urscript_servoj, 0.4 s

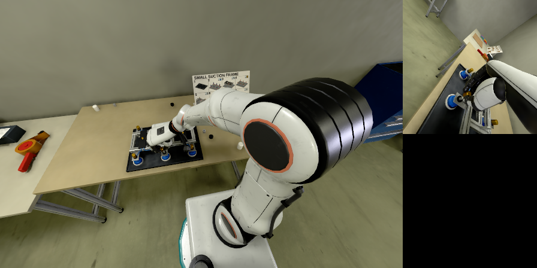R joints -19 0 133 55 46 -138, 446 280 113, 22 11 -97, 1 99 11, 7, tips 20 50 177, 34 77 178, 9 80 179, -14 61 79, -31 59 72. Torso joints 514. Base. Camera 15 143 725, 62 -12 -78, -19 -98 0
servoj([-0.3264, 0.0054, 2.3177, 0.9637, 0.8055, -2.4062])
rq_move(241)
set_thumb([0.020, 0.050, 0.177])
set_index([0.034, 0.077, 0.178])
set_middle([0.009, 0.080, 0.179])
set_ring([-0.014, 0.061, 0.079])
set_little([-0.031, 0.059, 0.072])
set_torso([0.514])
set_base([0.000, 0.000, 0.0000])

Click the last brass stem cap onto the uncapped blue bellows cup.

servoj([-0.2853, 0.0543, 2.2905, 0.9482, 0.8848, -2.4603])
rq_move(255)
set_thumb([0.021, 0.066, 0.172])
set_index([0.032, 0.071, 0.176])
set_middle([0.009, 0.071, 0.175])
set_little([-0.030, 0.059, 0.073])
set_base([0.000, 0.000, -0.0002])
